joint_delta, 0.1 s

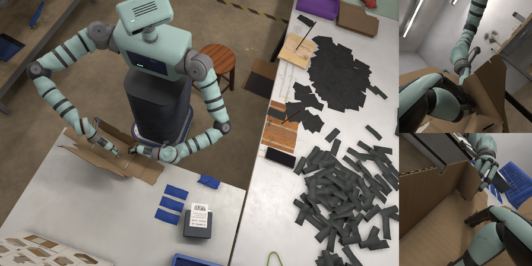R joints 84 55 -91 101 -95 32 153, 493 -69 762, 1 3 -100, 24 97 3, 81, tips 13 -12 103, 17 85 106, 3 88 104. L joints 38 46 -42 99 -63 39 89, 474 46 794, 14 -67 -73, -14 72 -68, 0, tips 12 -38 103, 19 -41 105, 4 -41 104. Torso joints 175. Base. Camera 819 379 1992, -42 -4 -91, -30 95 10

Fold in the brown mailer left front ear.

R495490494486503505492490t500505502i500501500m500499502 L501499484523490469528500t503487494i498509496m500503499 T499 B500500500
